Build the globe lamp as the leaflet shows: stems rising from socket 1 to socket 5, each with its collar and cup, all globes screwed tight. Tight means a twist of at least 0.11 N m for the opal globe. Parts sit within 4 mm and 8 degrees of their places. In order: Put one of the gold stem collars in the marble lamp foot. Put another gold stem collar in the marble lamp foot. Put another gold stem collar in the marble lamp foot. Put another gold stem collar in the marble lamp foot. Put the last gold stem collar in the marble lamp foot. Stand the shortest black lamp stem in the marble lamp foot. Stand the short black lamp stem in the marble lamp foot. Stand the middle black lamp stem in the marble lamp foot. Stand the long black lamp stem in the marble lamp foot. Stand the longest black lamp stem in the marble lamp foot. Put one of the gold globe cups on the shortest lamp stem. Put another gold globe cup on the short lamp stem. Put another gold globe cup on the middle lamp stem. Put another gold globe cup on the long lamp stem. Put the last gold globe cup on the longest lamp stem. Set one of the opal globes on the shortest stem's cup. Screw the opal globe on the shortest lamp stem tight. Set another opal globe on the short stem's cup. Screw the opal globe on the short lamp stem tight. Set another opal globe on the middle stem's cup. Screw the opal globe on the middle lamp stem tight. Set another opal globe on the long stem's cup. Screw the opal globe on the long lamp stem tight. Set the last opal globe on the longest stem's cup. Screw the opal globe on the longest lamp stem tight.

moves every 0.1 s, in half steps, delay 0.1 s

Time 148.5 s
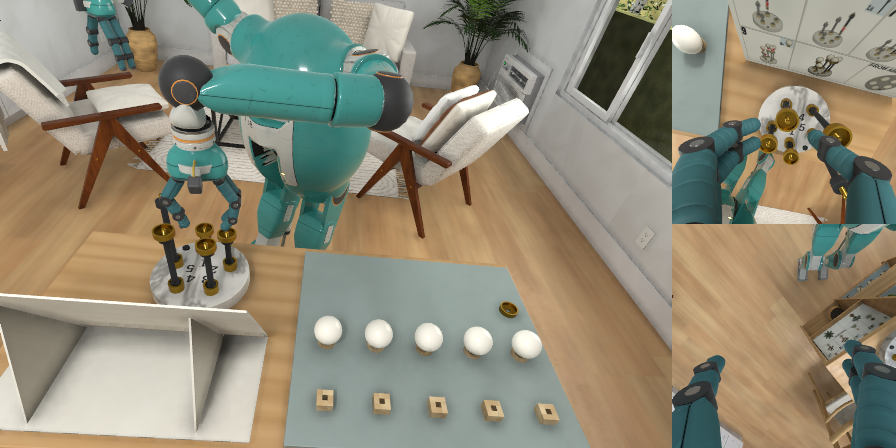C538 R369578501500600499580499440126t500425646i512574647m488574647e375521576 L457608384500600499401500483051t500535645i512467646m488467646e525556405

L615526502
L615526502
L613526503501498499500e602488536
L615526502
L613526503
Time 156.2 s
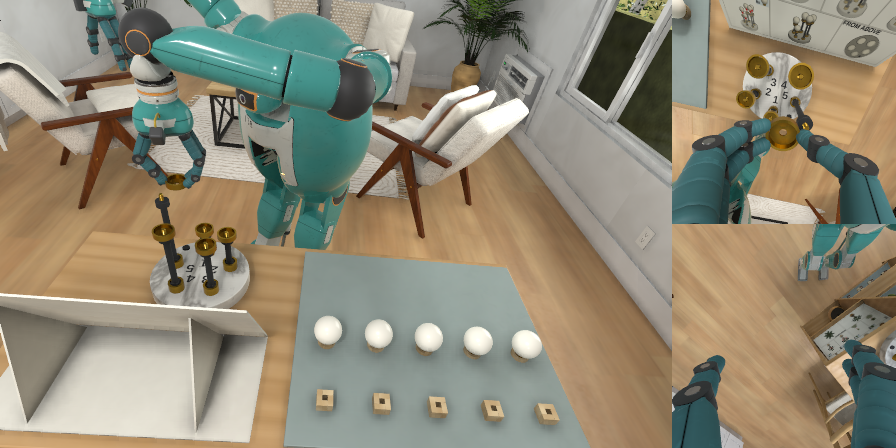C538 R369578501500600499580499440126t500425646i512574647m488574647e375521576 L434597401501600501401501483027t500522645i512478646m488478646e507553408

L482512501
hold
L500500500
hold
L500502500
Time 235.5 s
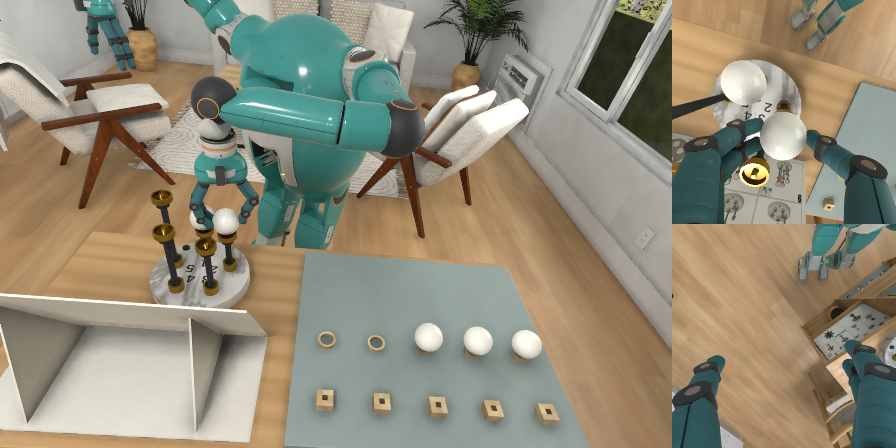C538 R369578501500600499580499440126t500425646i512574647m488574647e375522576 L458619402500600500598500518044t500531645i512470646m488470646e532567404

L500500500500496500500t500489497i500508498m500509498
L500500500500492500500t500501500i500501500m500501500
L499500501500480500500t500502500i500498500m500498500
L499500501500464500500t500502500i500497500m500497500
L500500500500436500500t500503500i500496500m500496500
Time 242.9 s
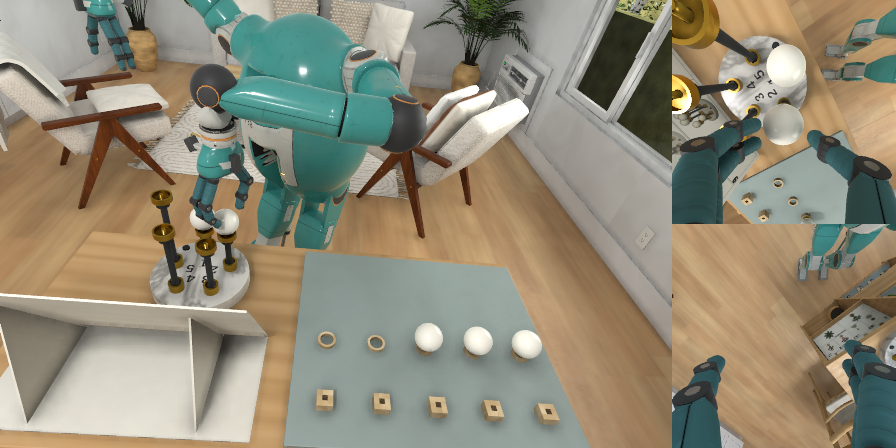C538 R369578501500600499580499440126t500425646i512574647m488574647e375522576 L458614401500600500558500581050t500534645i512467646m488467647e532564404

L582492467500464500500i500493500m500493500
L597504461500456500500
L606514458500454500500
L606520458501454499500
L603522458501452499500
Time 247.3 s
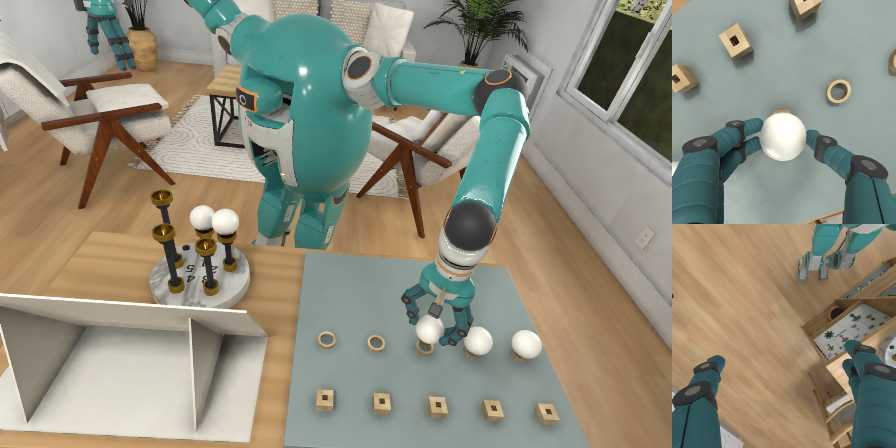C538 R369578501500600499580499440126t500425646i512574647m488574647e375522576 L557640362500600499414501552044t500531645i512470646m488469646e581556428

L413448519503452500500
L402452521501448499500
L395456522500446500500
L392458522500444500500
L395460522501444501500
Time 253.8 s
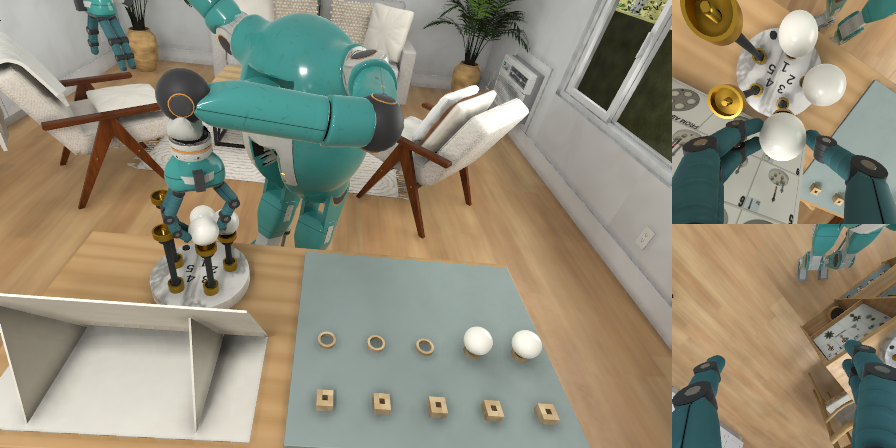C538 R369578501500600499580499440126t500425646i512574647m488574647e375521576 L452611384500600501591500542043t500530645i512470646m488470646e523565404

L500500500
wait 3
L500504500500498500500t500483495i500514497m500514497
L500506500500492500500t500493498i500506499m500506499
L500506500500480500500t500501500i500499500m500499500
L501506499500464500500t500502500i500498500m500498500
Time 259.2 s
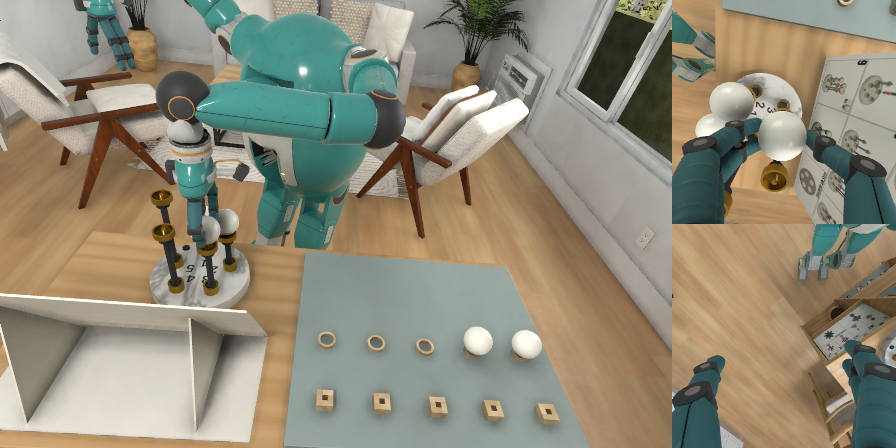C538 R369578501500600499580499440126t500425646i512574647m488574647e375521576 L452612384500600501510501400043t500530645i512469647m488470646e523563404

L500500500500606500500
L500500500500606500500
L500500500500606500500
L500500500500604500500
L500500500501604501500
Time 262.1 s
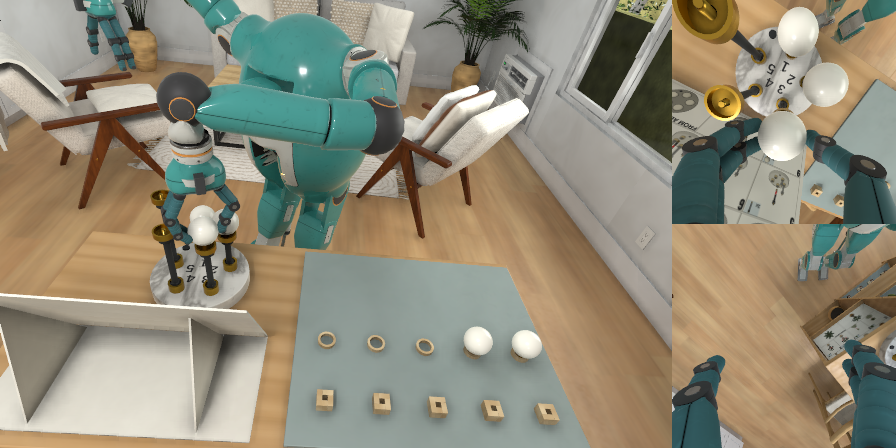C538 R369578501500600499580499440126t500425646i512574647m488574647e375522576 L452613384500600501591500542043t500529645i512469647m488470646e523566404

L500498500500480500500t500501500i500498500m500498500
L500498500499462499500t500502500i500497500m500497500
L500498500499434499500t500503500i500496500m500496500
L499498501500408500500t500503500
L500500500501398499500
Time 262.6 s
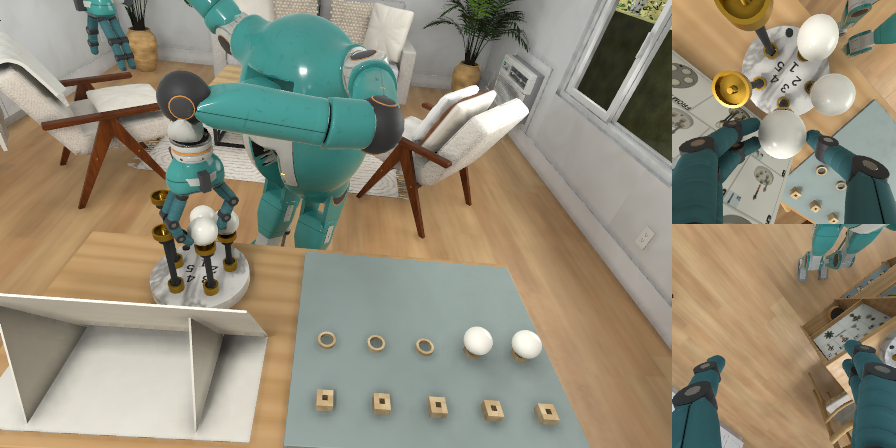C538 R369578501500600499580499440126t500425646i512574647m488574647e375522576 L452612384500600500579500561048t500532645i512466647m488468646e523565404

L501500501501396499500t500502500i500499500
L500500500500394500500m500499500
L500500500500394500500m500499500
L500500500501396499500t500501500
L500500500501396499500
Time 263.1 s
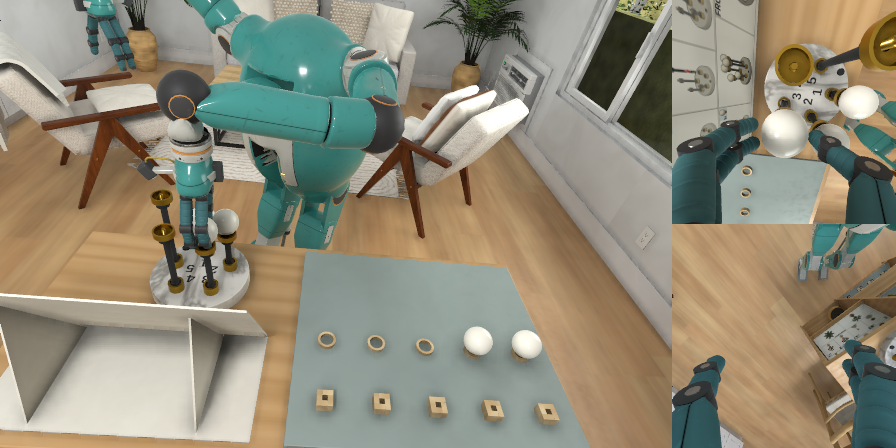C538 R369578501500600499580499440126t500425646i512574647m488574647e375522576 L452612384500600500493499600054t500535645i512464647m488466646e523565404

L500500500499396499500
L500500500499394499500e501490501
L500500500500394500500
L499498501500396500500
L499500501501396499500
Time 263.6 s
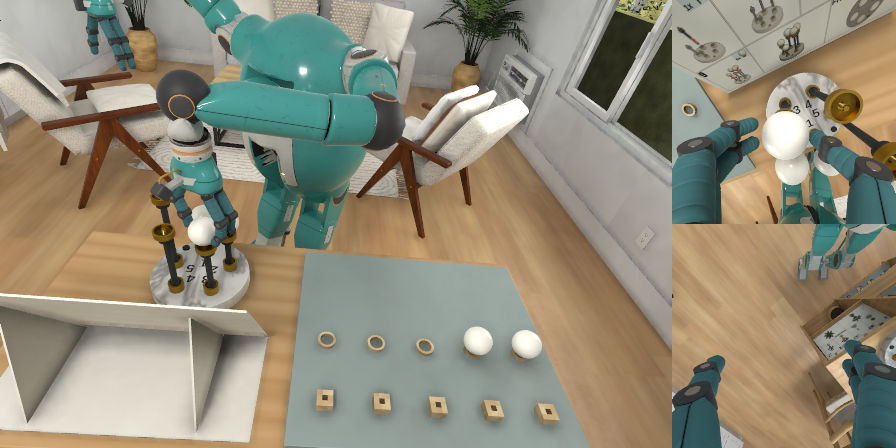C538 R369578501500600499580499440126t500425646i512574647m488574647e375521576 L452612384500600500408500539054t500536645i512464647m488465646e523564404

L499500501501396499500
L500500500500396500500
L500498500499396499500
L500498500501394499500
L499500501500396500500
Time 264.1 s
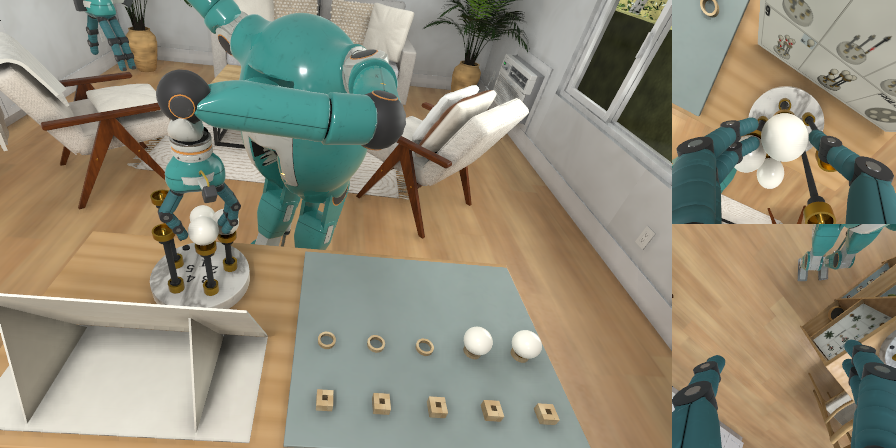C538 R369578501500600499580499440126t500425646i512574647m488574647e375521576 L452612384500600500417500444054t500536645i512464647m488465646e523563404

L500500500500396500500
L500498500501396499500
L500500500501394499500
L500500500500396497500
L500500500499396499500
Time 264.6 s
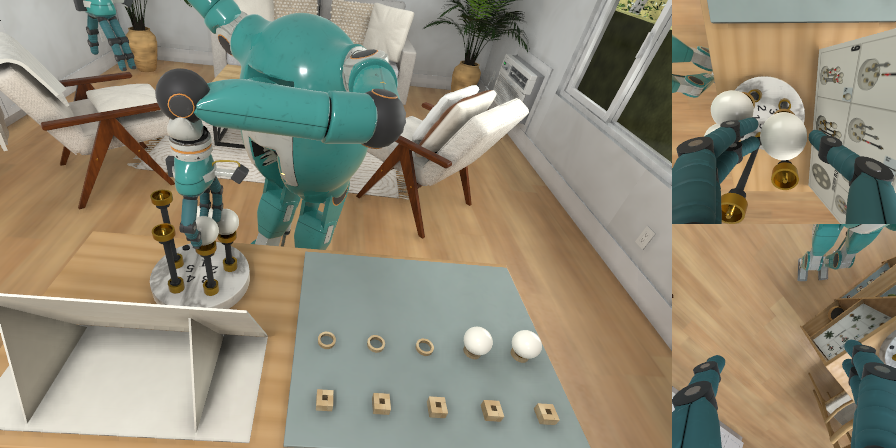C538 R369578501500600499580499440126t500425646i512574647m488574647e375521576 L452612384500600501503501400054t500536645i512464647m488465646e523563404

L500500500500396500500
L500500500500394500500
L500498500501396499500
L500498500501396499500e501488501
L499500501500402500500
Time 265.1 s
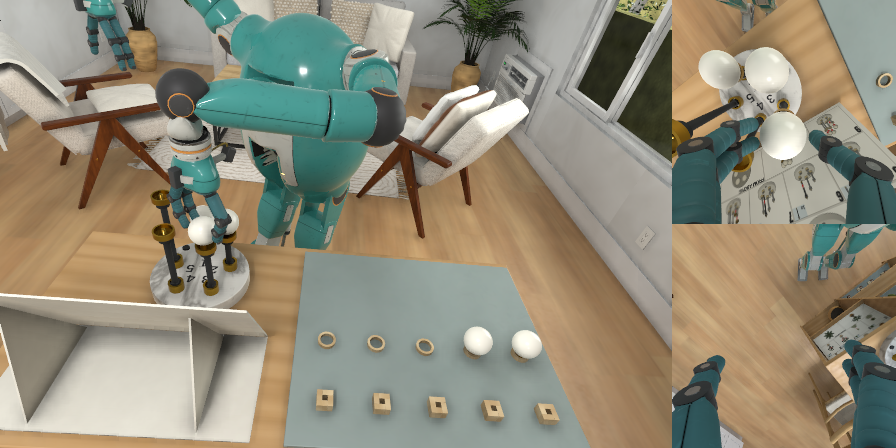C538 R369578501500600499580499440126t500425646i512574647m488574647e375521576 L452611384500600501586500448054t500536645i512464647m488465646e523562405

L500500500500440500500
L500500500500480500500
L500500500500496500500
hold
Lt500496500i500504500m500504500
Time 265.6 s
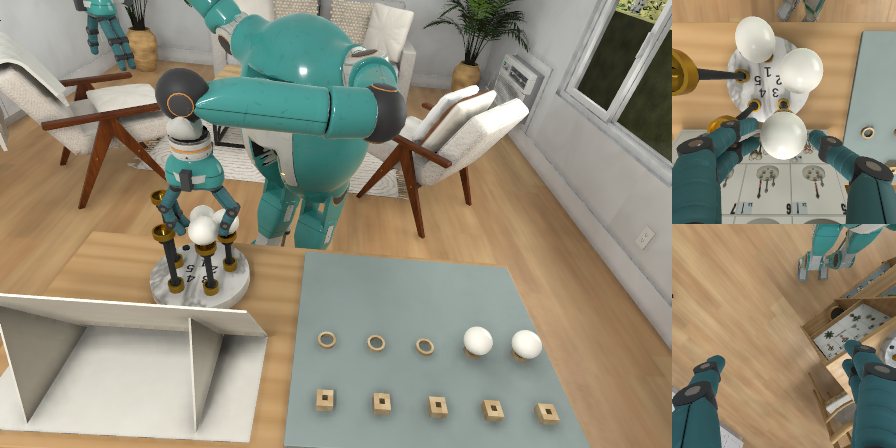C538 R369578501500600499580499440126t500425646i512574647m488574647e375521576 L452611385500600501600500493054t500536645i512464647m488465646e523561405

L500500500500504500500t500495500i500505500m500505500
L500500500500508500500i500505500
L500500500500520500500t500495500i500505500m500505500
L500500500500538500500t500497500i500502500m500502500
L500500500500566500500t500489497i500508498m500508498
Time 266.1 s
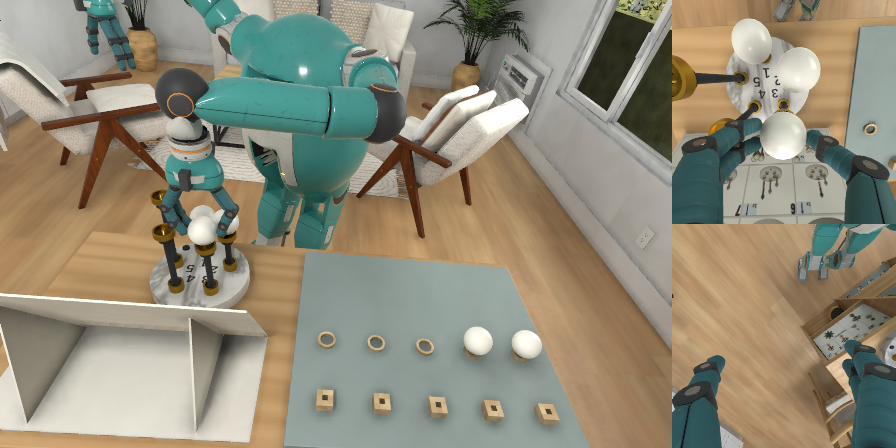C538 R369578501500600499580499440126t500425646i512574647m488574647e375521576 L452611385500600501599500485047t500532645i512469647m488469647e523561405

L500500500500592500500t500482495i500513497m500514497
L500500500499602501500t500479494i500516496m500516496
L500500500500604503500t500479494i500516496m500517496
L501500501500606500500i500516496m500517496
L500500500500606500500
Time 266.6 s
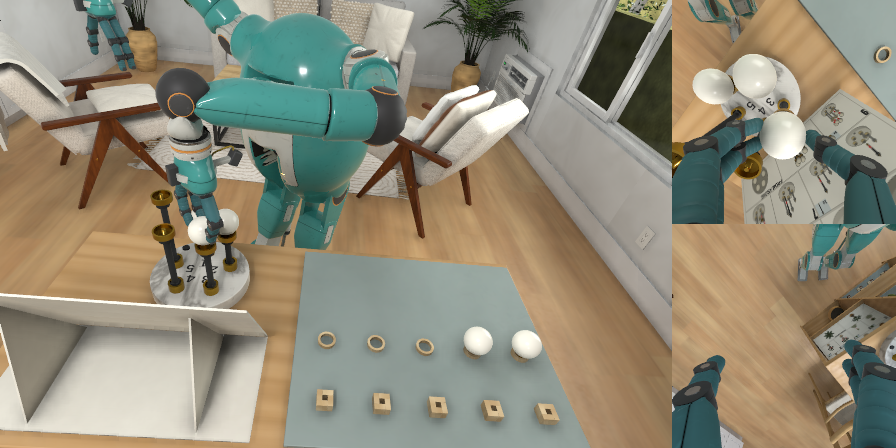C538 R369578501500600499580499440126t500425646i512574647m488574647e375521576 L452612384500600500556501417043t500530645i512470646m488470646e523562404

L500500500500606500500
L500500500500604500500
L499500501500604500500
L500500500501604501500
L501500501500604503500
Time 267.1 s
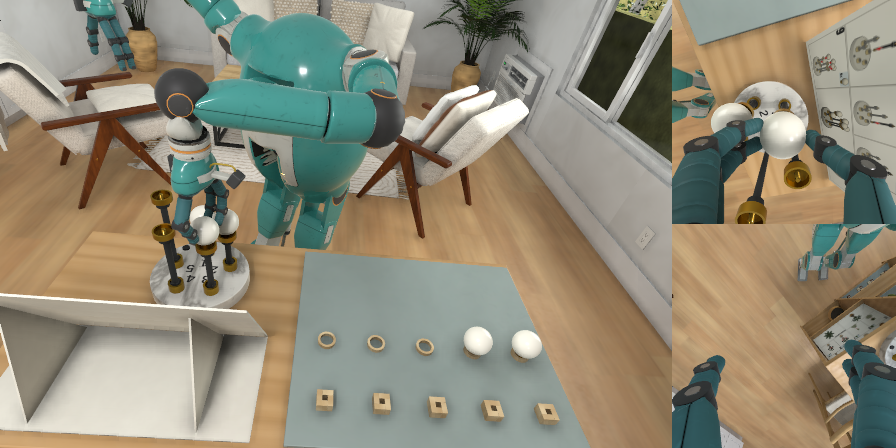C538 R369578501500600499580499440126t500425646i512574647m488574647e375521576 L452612385501600500460501408043t500530645i512470646m488470646e523563404

L501500501499604501500
L500500500500604500500
L500500500500606500500
L500500500500606500500
L500500500500606500500
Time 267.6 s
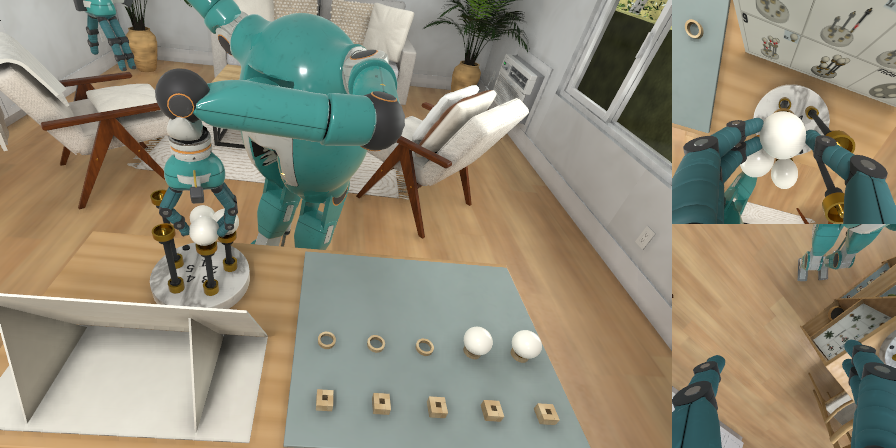C538 R369578501500600499580499440126t500425646i512574647m488574647e375521576 L452612385500600500403500474043t500530645i512470646m488470646e523564404

L500500500501604501500
L500500500501604501500
L500500500499606501500
L500502500499606501500
L500500500500606500500
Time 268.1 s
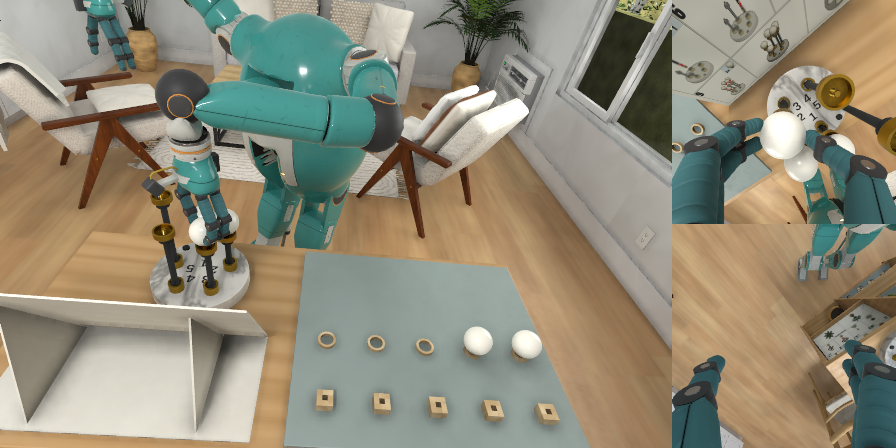C538 R369578501500600499580499440126t500425646i512574647m488574647e375521576 L452612385500600500433500575043t500530645i512470646m488470646e523565404

L500500500500604500500
L500500500501606501500
L501500501501604501500
L500500500501604501500
L500500500500606500500
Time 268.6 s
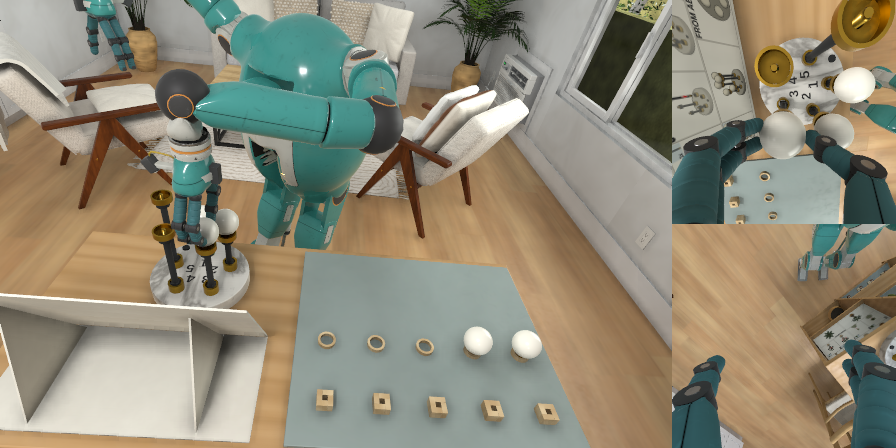C538 R369578501500600499580499440126t500425646i512574647m488574647e375521576 L452612385500600501527500596043t500530645i512470646m488470646e523566404

L500500500500606500500
L500500500501596501500
L500500500501560501500
L500500500500520500500
hold
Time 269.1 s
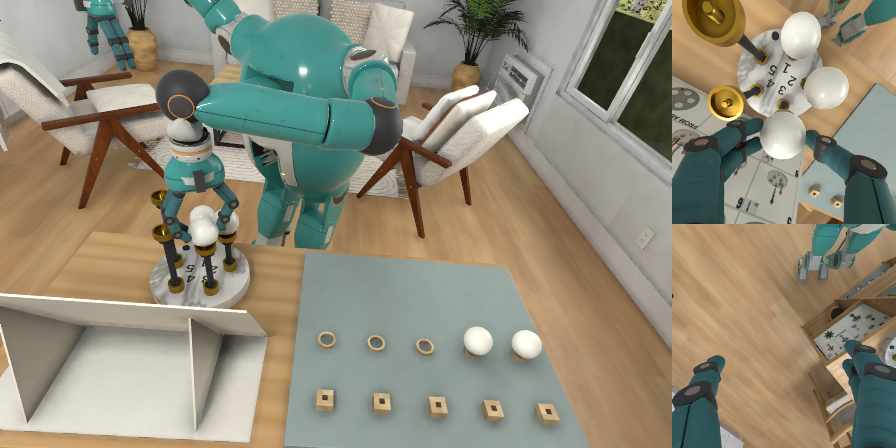C538 R369578501500600499580499440126t500425646i512574647m488574647e375521576 L452612385500600501590500544043t500530645i512470646m488470646e523566404

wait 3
L500502500
hold
hold
L500502500500498500500t500489497i500508498m500509498
L500502500500492500500t500501500i500501500m500501500
L501502499500480500500t500502500i500498500m500499500e501492501
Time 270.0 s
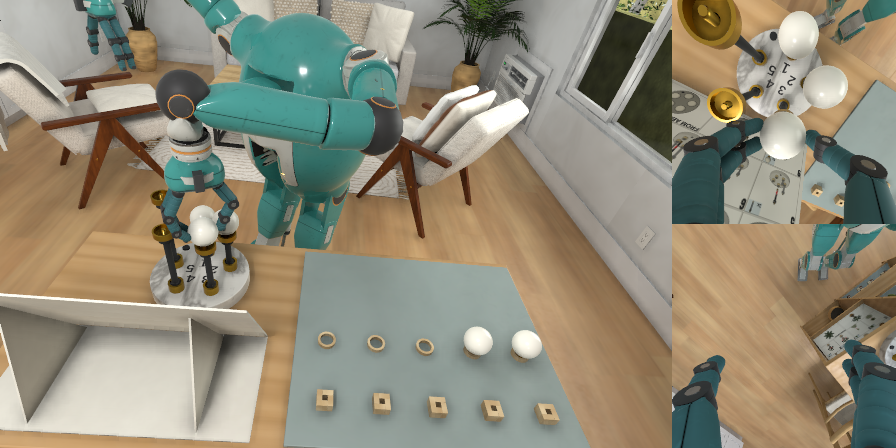C538 R369578501500600499580499440126t500425646i512574647m488574647e375521576 L452612385500600501591500542043t500530645i512470646m488470646e523566404

L501502499501464499500t500502500i500497500m500497500
L500502500501434499500t500503500i500496500m500496500
L500504500499406499500i500496500m500496500
L500500500499396499500t500503500
L500498500500394500500
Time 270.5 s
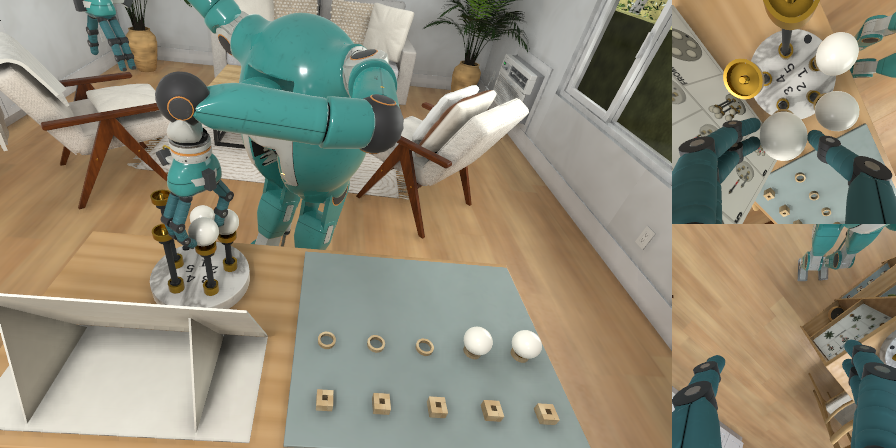C538 R369578501500600499580499440126t500425646i512574647m488574647e375521576 L452613385500600501560499580051t500534645i512467646m488466646e523565404

L500498500500394500500
L501500499500394500500
L500500500501394499500
L500500500501392499500
L500500500499392499500
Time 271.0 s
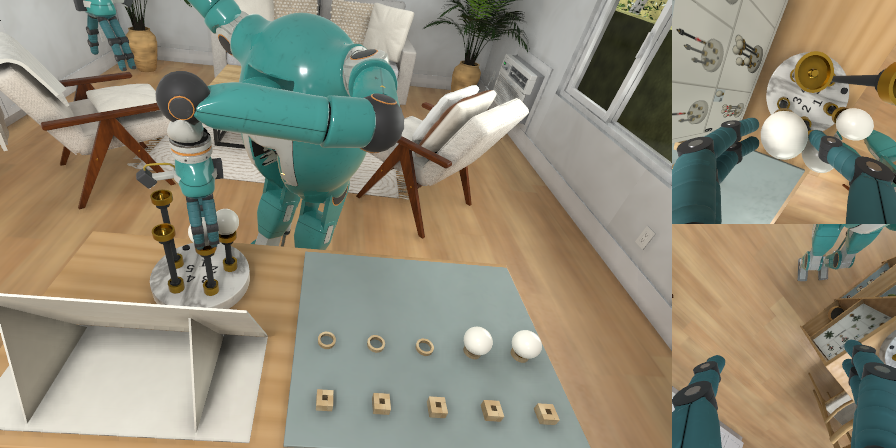C538 R369578501500600499580499440126t500425646i512574647m488574647e375521576 L452612385500600501454499589054t500536645i512465646m488465646e523565404

L500500500499394499500
L500500500500394500500
L500500500500392500500
L500502500501394499500
L500500500501394499500
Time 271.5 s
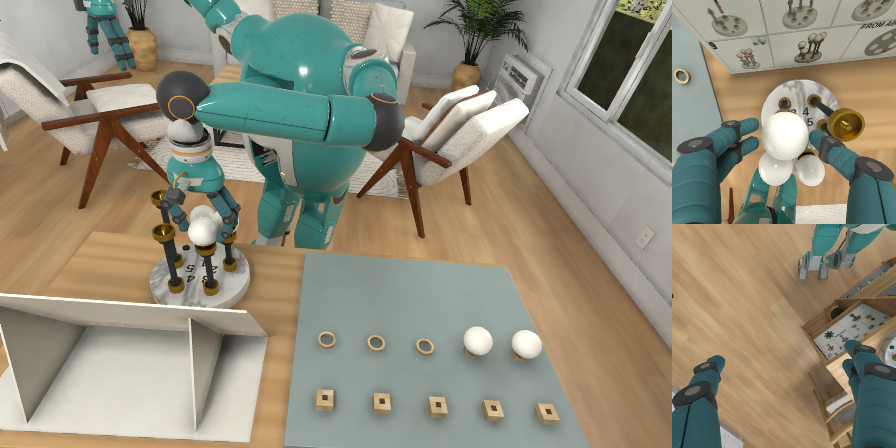C538 R369578501500600499580499440126t500425646i512574647m488574647e375521576 L452612385500600500401500517054t500536645i512465646m488465646e523565404

L500500500500394500500
L500500500500394500500
L500502500501394499500
L500500500500394497500
L499500501499394499500e500490500
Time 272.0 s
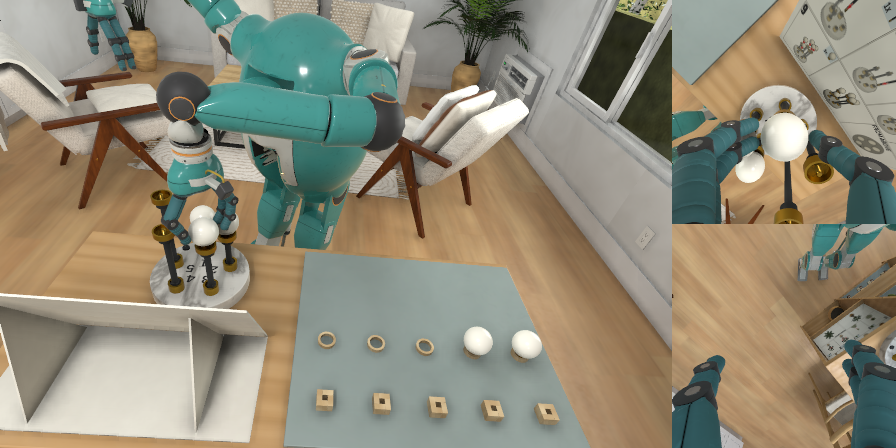C538 R369578501500600499580499440126t500425646i512574647m488574647e375521576 L452613385500600501441501419054t500536645i512465646m488465646e523564404

L499500501500394500500
L500500500500394500500
L501500499501392499500
L500500500501394499500
L500500500500394500500
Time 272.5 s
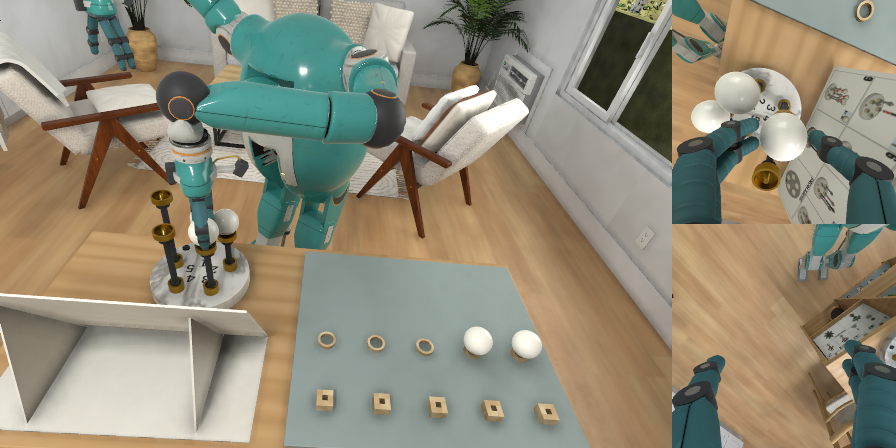C538 R369578501500600499580499440126t500425646i512574647m488574647e375521576 L452613385500600501538501408054t500536645i512465646m488465646e523563405

L500500500500392500500
L500500500501400499500
L500500500501440499500
L500500500500480500500
hold
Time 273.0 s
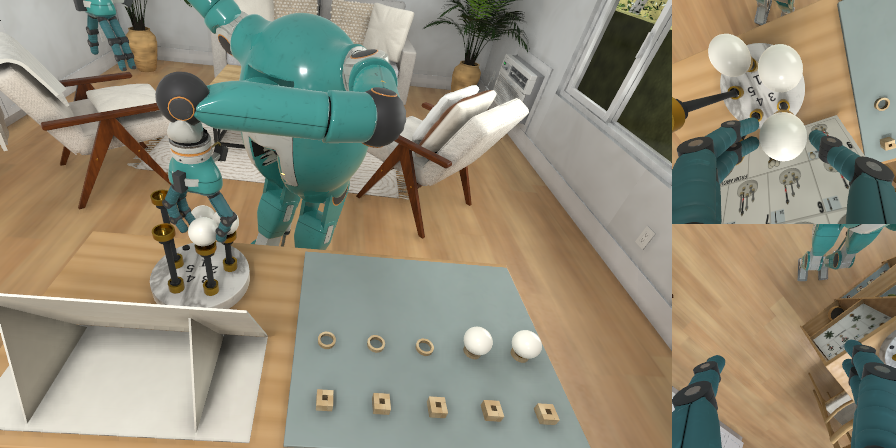C538 R369578501500600499580499440126t500425646i512574647m488574647e375521576 L452613385500600501592500461054t500536645i512465646m488465646e523562405

hold
L500500500500504500500t500496500i500504500m500504500
L500500500500508500500i500505500m500505500
L500500500500520500500t500495500
L500502500500538500500t500496500i500505500m500505500
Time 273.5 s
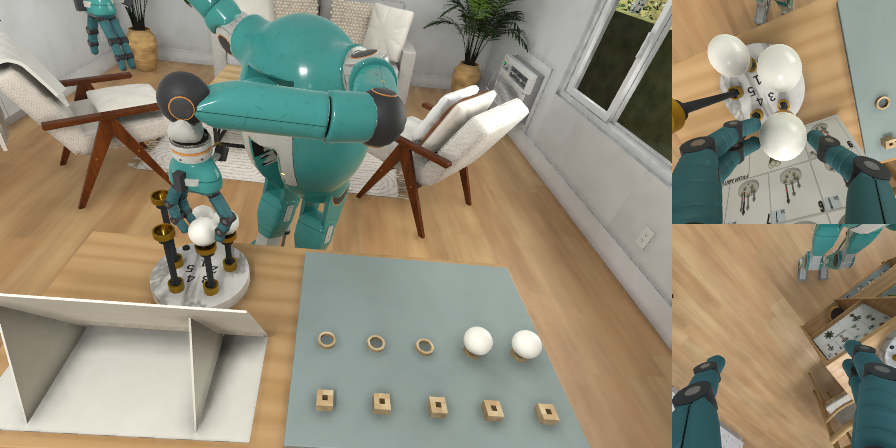C538 R369578501500600499580499440126t500425646i512574647m488574647e375521576 L452613385500600501591500459050t500534645i512467646m488467646e523562405

L500502500500566500500i500502500m500502500
L500500500500592500500t500489498i500508499m500508499
L500502500499604501500t500481495i500514497m500513497
L500502500499606501500t500479494i500516496m500515496
L500500500500606500500t500479494i500517496m500517496
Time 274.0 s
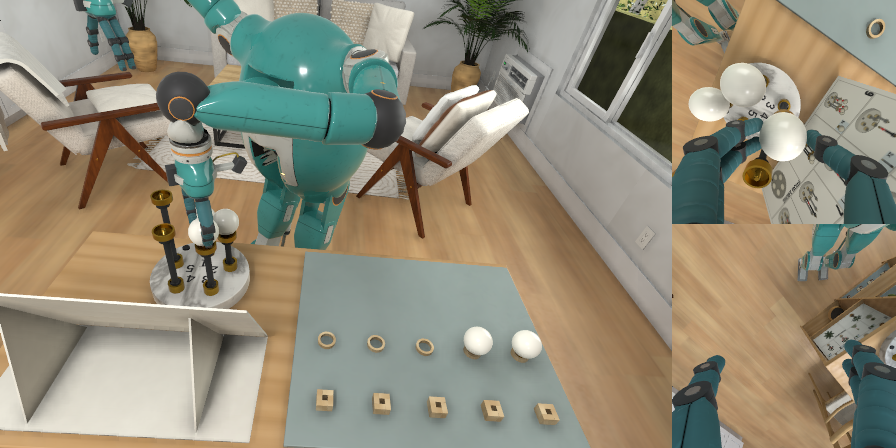C538 R369578501500600499580499440126t500425646i512574647m488574647e375521576 L452613385500600500536500407044t500531645i512470647m488470646e523563404

L500500500500606500500
L500500500500606500500i500517496
L501500501500606500500
L499500501501606501500
L500500500500606503500
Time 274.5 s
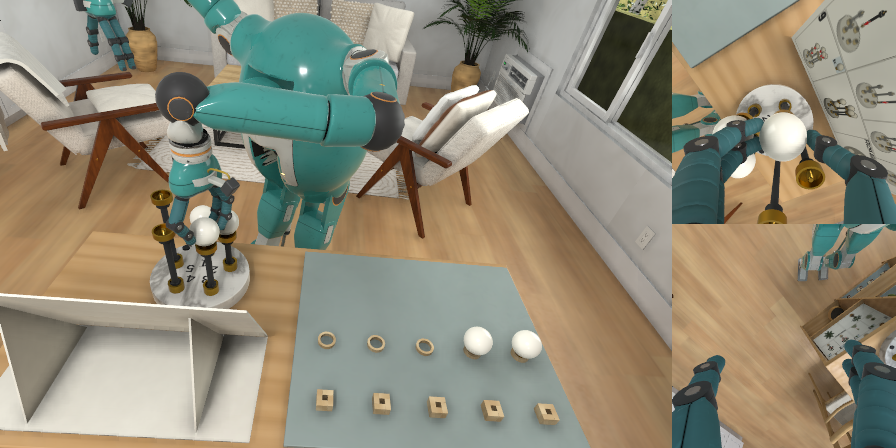C538 R369578501500600499580499440126t500425646i512574647m488574647e375521576 L452613385501600500448501415043t500531645i512470646m488470646e523564404

L500500500499606501500
L500500500500606500500
L500500500500606500500
L500500500500604500500
L500500500501606501500
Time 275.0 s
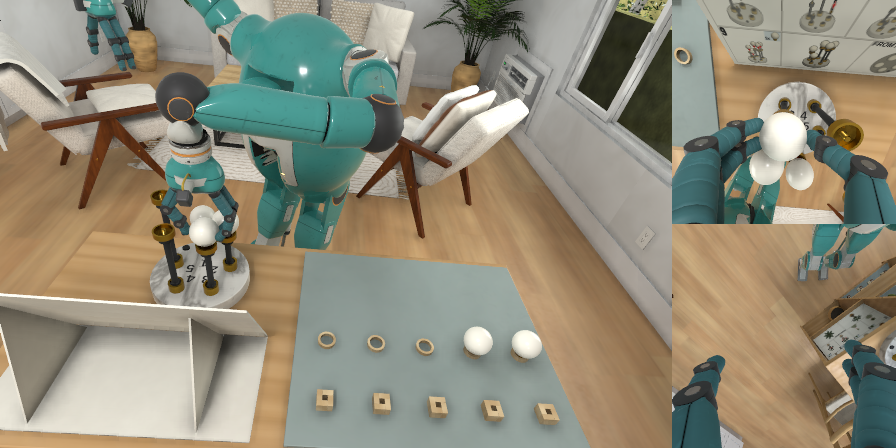C538 R369578501500600499580499440126t500425646i512574647m488574647e375521576 L452613385500600500400500499043t500531645i512470646m488470646e523565404

L500500500501606501500
L501500501499606501500
L501500501499602501500
L500500500501574501500
L500500500501544501500
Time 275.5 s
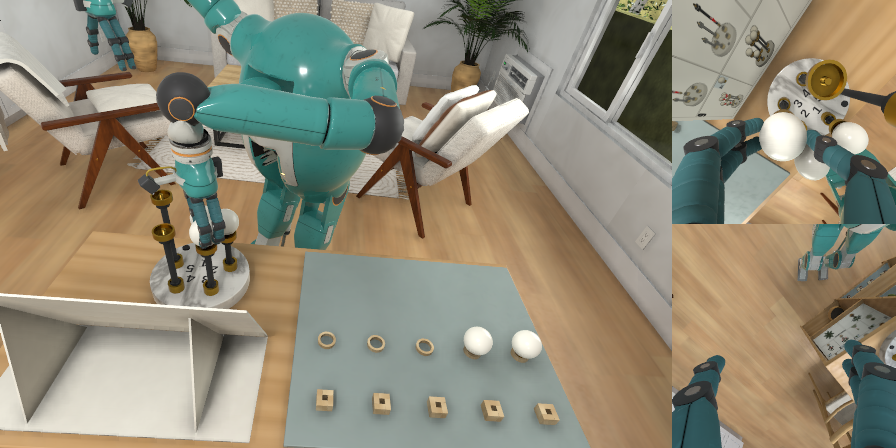C538 R369578501500600499580499440126t500425646i512574647m488574647e375521576 L452613385500600500451500587043t500531645i512470646m488470646e523566404

L500500500500532500500
L500500500500530500500
L500500500500530500500e500492500
L500500500500530500500
L500500500500532500500
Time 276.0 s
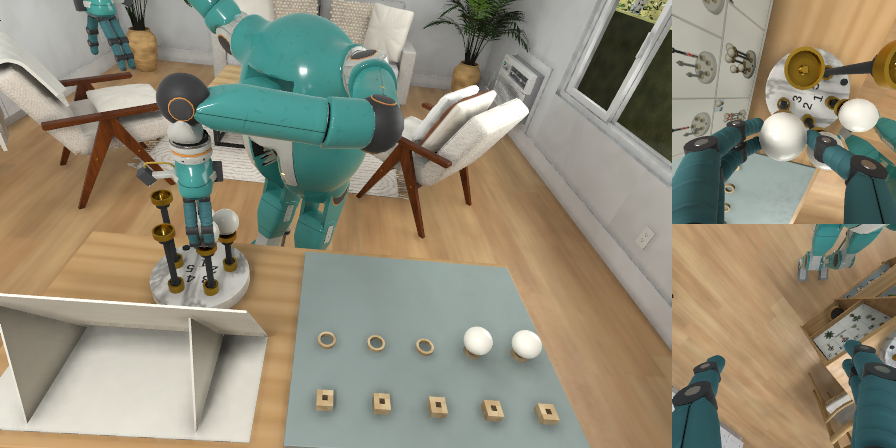C538 R369578501500600499580499440126t500425646i512574647m488574647e375521576 L452613385500600500480500598043t500531645i512470646m488470646e523565404

L500500500501530501500
L500500500501530501500
L501500499500530500500
L500500500500530500500
L500500500500532500500
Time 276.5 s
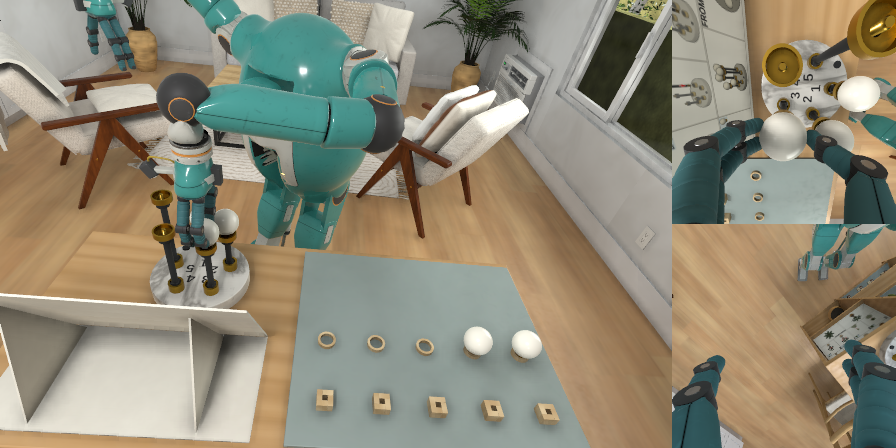C538 R369578501500600499580499440126t500425646i512574647m488574647e375521576 L452613385500600500510500600043t500531645i512470646m488470646e523565404

L501500499500532500500
L501500499500530500500
L500500500500500500500
hold
hold
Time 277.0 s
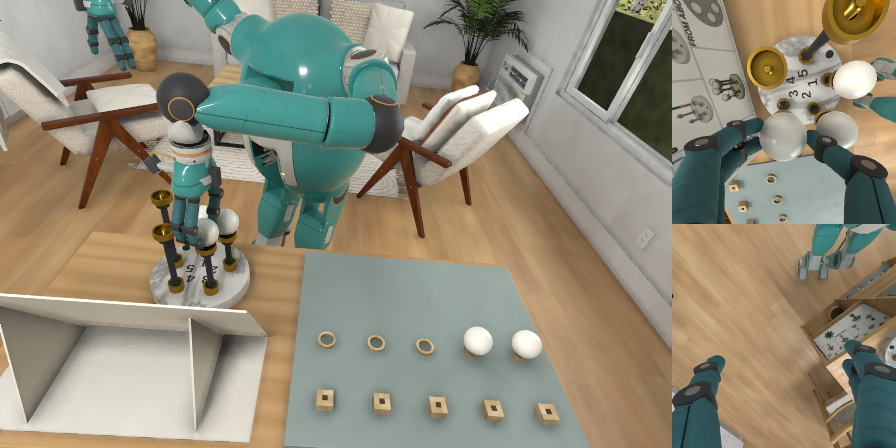C538 R369578501500600499580499440126t500425646i512574647m488574647e375521576 L452613385500600500524500597043t500531645i512471646m488471646e523565404

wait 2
Li500516496m500515496
Lt500490498i500508499m500507499
L500498500t500501500i500500501m500500501
L500496500t500502500i500498500m500498500
L501492499t500503500i500497500m500497500
L504474499500498500500t500503499i500496499m500496499
L514460498500492500500t500508500i500491500m500491500
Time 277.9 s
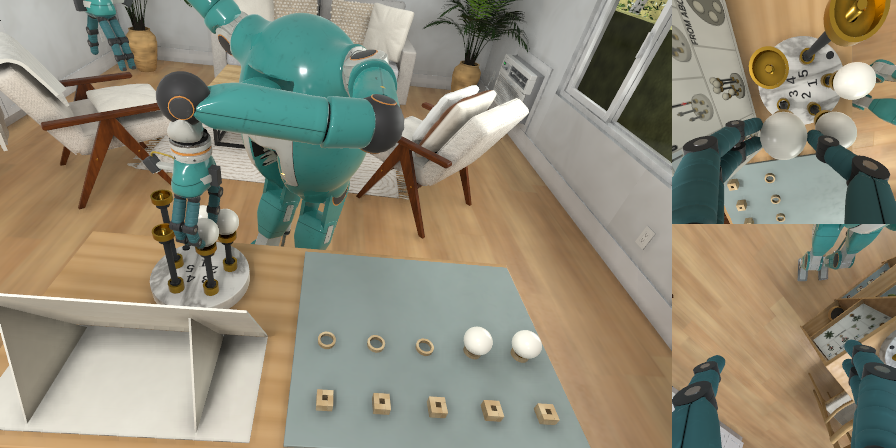C538 R369578501500600499580499440126t500425646i512574647m488574647e375521576 L452612385500600500524500597048t500534645i512468647m488468647e523565404

L540464493500478500500t500509500i500491500m500491500
L568480488500462500500
L597496483500444500500m500496500
L612508479501434499500
L620518478501432499500
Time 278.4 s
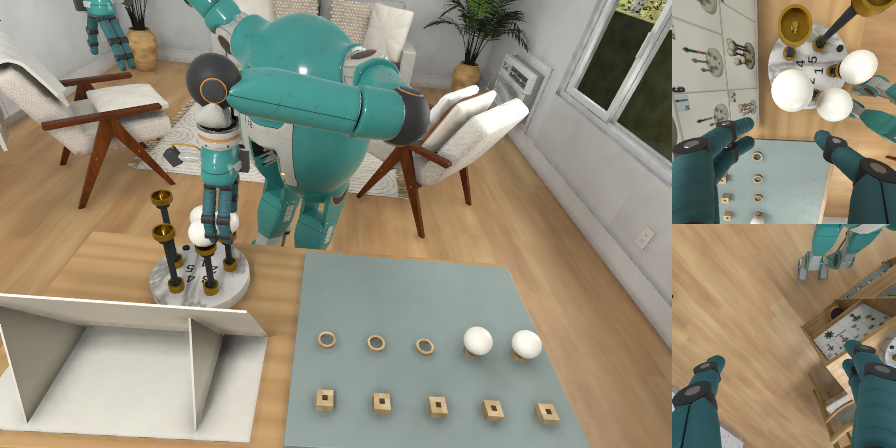C538 R369578501500600499580499440126t500425646i512574647m488574647e375521576 L466605382500600499495501600067t500543645i512459647m488459647e536561405

L620524478500432500500
L620526478500430500500
L618526477500432500500
L620528478501432499500
L618528480503430500500
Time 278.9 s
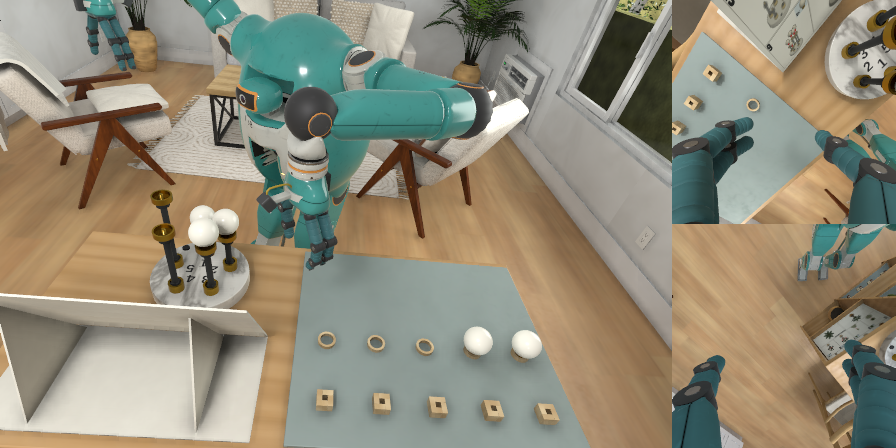C538 R369578501500600499580499440126t500425646i512574647m488574647e375521576 L496611377500600499440500580068t500543645i512459647m488458647e563559414

L620526478500430500500
L620526478500430500500
L618526477500432500500
L620526478499432499500
L620526478500432500500
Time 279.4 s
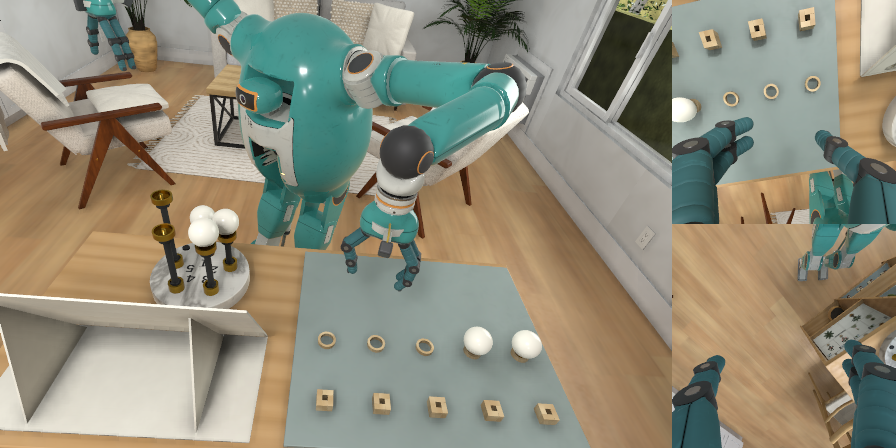C538 R369578501500600499580499440126t500425646i512574647m488574647e375521576 L533619370500600500402499519068t500543645i512459647m488458647e580553427

L617528478500432500500
L617530478501430499500
L618532480501430499500
L608536481499436499500
L595540482499442499500
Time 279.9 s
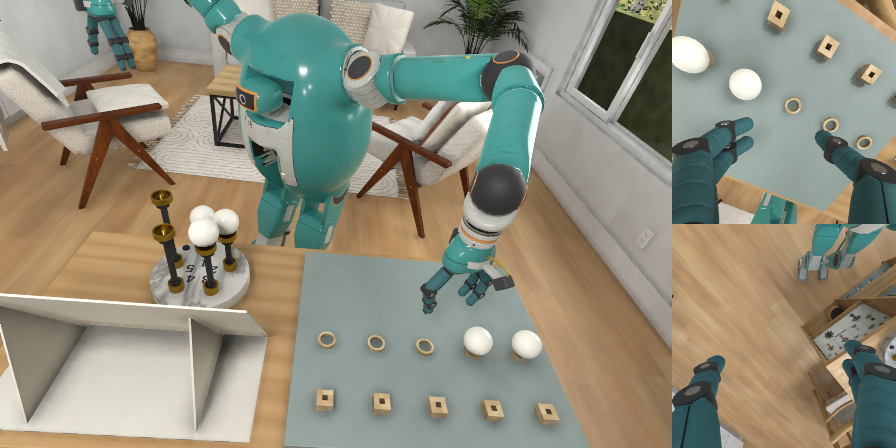C538 R369578501500600499580499440126t500425646i512574647m488574647e375521576 L566627364500600501411500453068t500543645i512459647m488458647e584550433

L568540488500454500500
L543536493500470500500
L519520496499486499500
L504508499
hold
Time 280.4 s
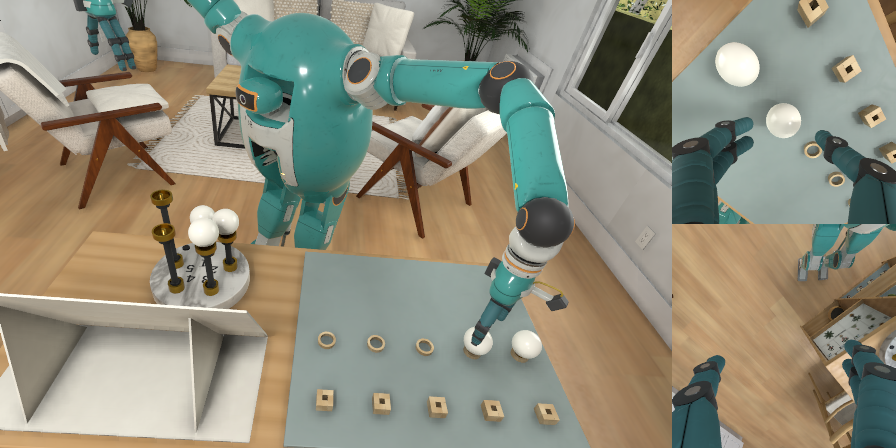C538 R369578501500600499580499440126t500425646i512574647m488574647e375521576 L582636361500600500434500425068t500543645i512459647m488458647e584554432

hold
L499514501
L499532501
L499540501
L500538500
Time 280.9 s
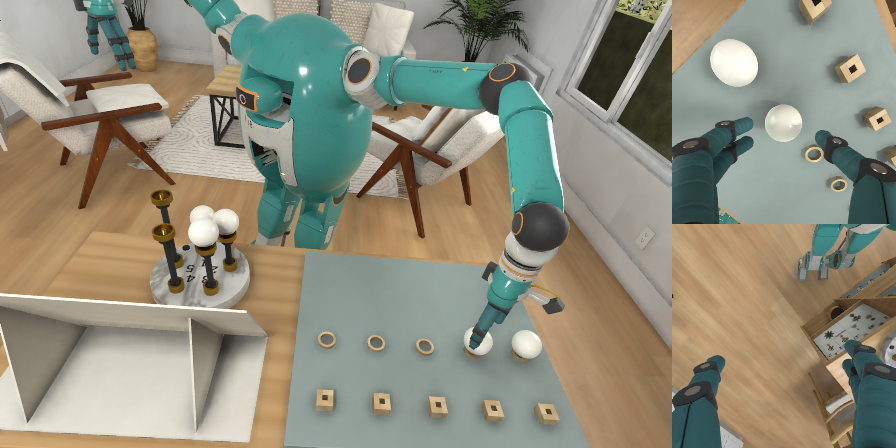C538 R369578501500600499580499440126t500425646i512574647m488574647e375521576 L582640361500600500434500425068t500543645i512459647m488458647e584555431

L500532500
L500522500
L500510500
L500504500
hold
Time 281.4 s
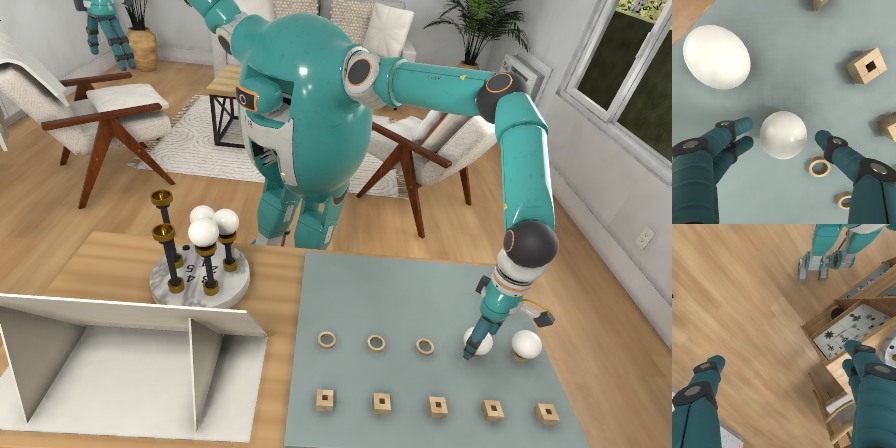C538 R369578501500600499580499440126t500425646i512574647m488574647e375521576 L582647362500600500434500425068t500543645i512459647m488458647e583558430

hold
Lt500496500i500504500m500504500
Lt500488500i500512500m500512500
Lt500488500
Lt500492500i500507500m500507500
Lt500496499i500503499m500503499
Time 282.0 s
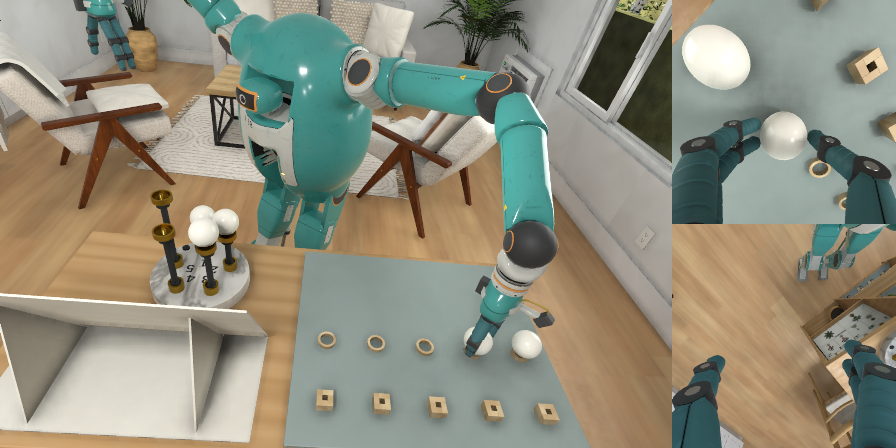C538 R369578501500600499580499440126t500425646i512574647m488574647e375521576 L582647362500600500434500425051t500535645i512467647m488466647e583558430

Lt500492499i500506499m500506499
Lt500488497i500510498m500509498
Lm500509498
L500498500t500488497i500510498m500510498
L500488500i500510498
L500476500
